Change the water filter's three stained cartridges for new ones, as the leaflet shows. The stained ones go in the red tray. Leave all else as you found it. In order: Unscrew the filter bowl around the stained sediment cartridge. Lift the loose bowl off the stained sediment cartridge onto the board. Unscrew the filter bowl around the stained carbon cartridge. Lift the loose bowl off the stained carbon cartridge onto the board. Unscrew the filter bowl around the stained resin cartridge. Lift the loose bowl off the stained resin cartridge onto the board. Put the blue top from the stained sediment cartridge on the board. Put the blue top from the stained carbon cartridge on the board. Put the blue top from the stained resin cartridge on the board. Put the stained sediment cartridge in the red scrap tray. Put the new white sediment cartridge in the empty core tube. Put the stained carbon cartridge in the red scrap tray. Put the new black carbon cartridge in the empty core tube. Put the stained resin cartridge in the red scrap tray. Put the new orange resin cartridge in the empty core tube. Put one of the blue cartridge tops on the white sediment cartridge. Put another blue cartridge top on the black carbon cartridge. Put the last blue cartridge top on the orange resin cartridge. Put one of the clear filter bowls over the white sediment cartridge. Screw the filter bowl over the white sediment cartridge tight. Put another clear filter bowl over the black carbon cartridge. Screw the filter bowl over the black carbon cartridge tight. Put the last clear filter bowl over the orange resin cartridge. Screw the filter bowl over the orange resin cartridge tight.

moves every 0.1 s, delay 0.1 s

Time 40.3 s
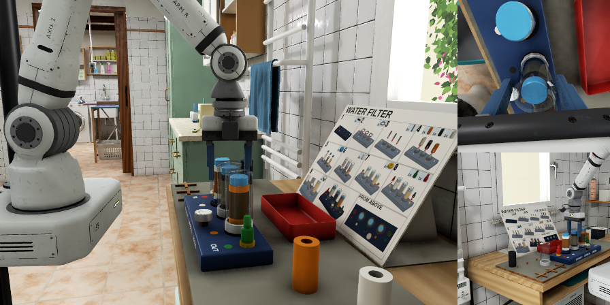C511 R502547429500600499600500502058e433427433

hold
hold
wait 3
R499499500500477500500
R500499500500454500500
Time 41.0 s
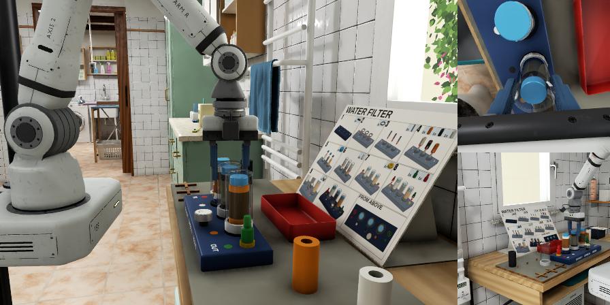C511 R502547429500600499600500502051e433427433

R500499499500444500500
R500499499501444500500
R500499499501443500500
R500499499501443500500
